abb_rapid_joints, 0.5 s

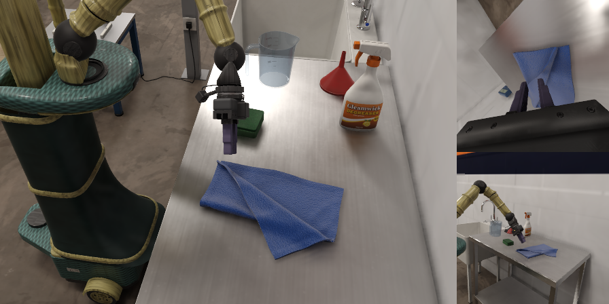R joints -15 44 -41 110 -30 20 24, 534 -254 93, 10 -63 -77, 22 77 -60, 21. Torso joints 703. Camera 650 -1036 823, -11 72 -68, 99 15 0
MoveAbsJ [-14.9,43.6,-40.8,109.9,-29.6,20.0,24.4], vmax, fine, tool0;
g_MoveTo 20.9;
Set_torso [703.4];

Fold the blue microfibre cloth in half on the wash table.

MoveAbsJ [5.8,46.3,-28.0,91.7,-17.3,25.7,21.7], vmax, fine, tool0;
g_MoveTo 23.9;
